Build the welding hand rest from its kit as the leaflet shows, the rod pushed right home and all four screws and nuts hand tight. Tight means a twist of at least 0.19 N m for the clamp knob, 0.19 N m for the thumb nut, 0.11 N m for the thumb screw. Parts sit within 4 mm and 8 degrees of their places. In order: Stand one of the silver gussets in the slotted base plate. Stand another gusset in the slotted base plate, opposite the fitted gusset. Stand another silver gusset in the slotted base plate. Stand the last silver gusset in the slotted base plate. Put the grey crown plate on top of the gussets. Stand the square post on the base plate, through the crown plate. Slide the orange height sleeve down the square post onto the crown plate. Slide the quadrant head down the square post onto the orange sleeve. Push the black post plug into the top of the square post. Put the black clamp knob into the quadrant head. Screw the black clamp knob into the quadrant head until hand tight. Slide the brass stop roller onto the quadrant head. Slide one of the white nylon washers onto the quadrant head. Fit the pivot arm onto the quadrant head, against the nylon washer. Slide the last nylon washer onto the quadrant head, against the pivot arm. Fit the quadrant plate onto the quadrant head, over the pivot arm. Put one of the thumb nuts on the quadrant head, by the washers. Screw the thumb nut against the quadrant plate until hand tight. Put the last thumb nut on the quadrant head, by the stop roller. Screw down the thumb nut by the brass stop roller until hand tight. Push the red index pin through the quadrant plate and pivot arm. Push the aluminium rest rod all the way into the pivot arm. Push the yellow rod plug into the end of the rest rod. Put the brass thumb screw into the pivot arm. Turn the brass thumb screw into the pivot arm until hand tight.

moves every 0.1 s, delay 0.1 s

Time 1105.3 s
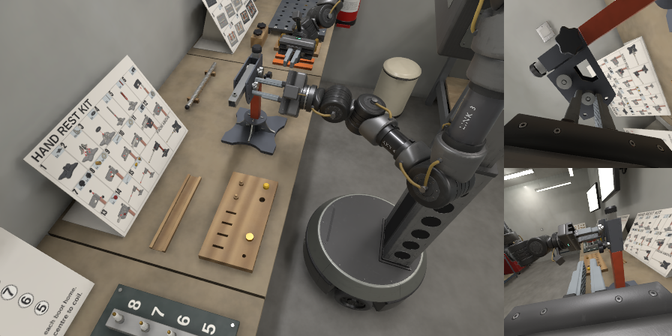C550 R525636467467500405405499533010e593594560 L500630431405500532477571434022e599635357

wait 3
L500500501492500503500
L500500501485500505500
L500500501487500504490
L500500500
hold
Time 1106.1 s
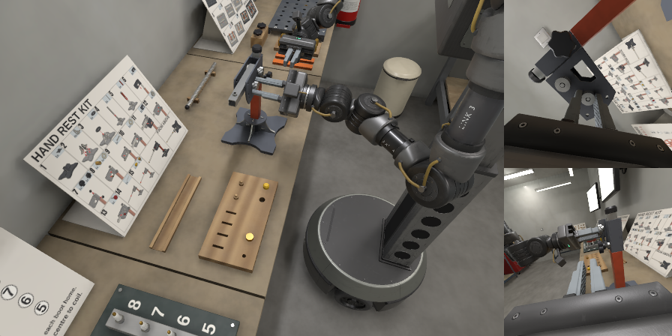C550 R525636467467500405405499533010e593594560 L500630431405500532475562426022e599635357

L500500499498500501500
hold
hold
L500500500
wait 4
L500500500499500501514
L500500500499500501512
hold
hold
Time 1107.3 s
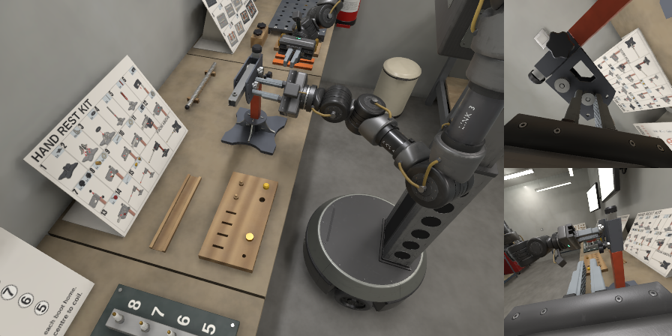C550 R525636467467500405405499533010e593594560 L500630431405500532474561425025e599635356

L500500500499500500500
hold
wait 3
L507499497
L513499495
L518500494
